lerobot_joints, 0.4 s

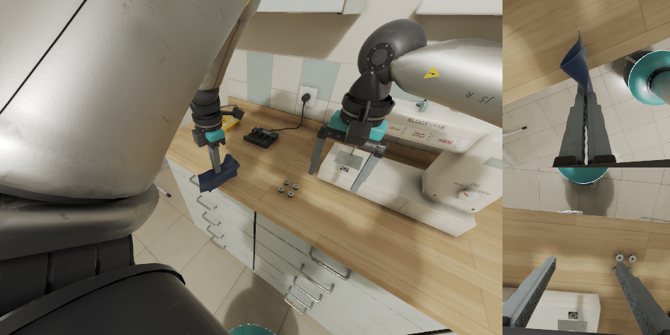R joints 96 9 -83 85 -85 98 -103, 397 56 1037, 0 0 -100, 0 100 0, 80. L joints 133 -5 138 114 52 42 -90, 327 354 961, 0 1 -100, -30 -95 -1, 2. Torso joints 251. Camera 78 48 1307, 60 43 -67, 58 -81 0
{"right_j1.pos": 95.9, "right_j2.pos": 8.9, "right_j3.pos": -83.4, "right_j4.pos": 85.3, "right_j5.pos": -84.8, "right_j6.pos": 97.9, "right_j7.pos": -102.8, "right_grip.pos": 100, "left_j1.pos": 132.7, "left_j2.pos": -5.0, "left_j3.pos": 137.9, "left_j4.pos": 114.1, "left_j5.pos": 52.3, "left_j6.pos": 42.0, "left_j7.pos": -90.0, "left_grip.pos": 3, "t1.pos": 251.2}

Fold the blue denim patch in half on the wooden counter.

{"right_j1.pos": 95.8, "right_j2.pos": 8.9, "right_j3.pos": -83.5, "right_j4.pos": 85.3, "right_j5.pos": -84.9, "right_j6.pos": 97.8, "right_j7.pos": -102.8, "right_grip.pos": 100, "left_j1.pos": 138.2, "left_j2.pos": 1.1, "left_j3.pos": 142.1, "left_j4.pos": 119.0, "left_j5.pos": 44.5, "left_j6.pos": 33.9, "left_j7.pos": -132.0, "left_grip.pos": 0, "t1.pos": 251.8}
